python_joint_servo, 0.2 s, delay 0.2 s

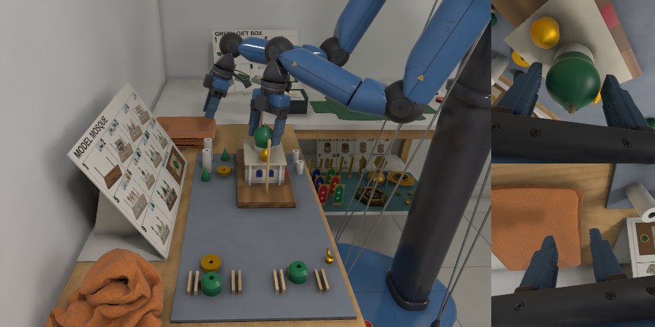R joints -1 18 82 3 -81 -9, 624 -196 128, 34 6 -94, -17 98 0, 40. L joints -32 10 99 -10 -106 73, 460 27 147, 13 13 -98, -71 71 0, 72. Torso joints 785. Base. Camera 556 904 574, -4 -86 -51, -100 4 2
right.servo_j([-0.014, 0.323, 1.429, 0.056, -1.409, -0.159])
right.gripper.move(0.040)
left.servo_j([-0.553, 0.179, 1.721, -0.182, -1.852, 1.282])
left.gripper.move(0.072)
torso.move(0.785)
base.move(0.000, 0.000, 0.000)

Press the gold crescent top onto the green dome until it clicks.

right.servo_j([-0.015, 0.324, 1.427, 0.055, -1.408, -0.158])
left.servo_j([-0.481, 0.210, 1.717, -0.179, -1.866, 1.208])
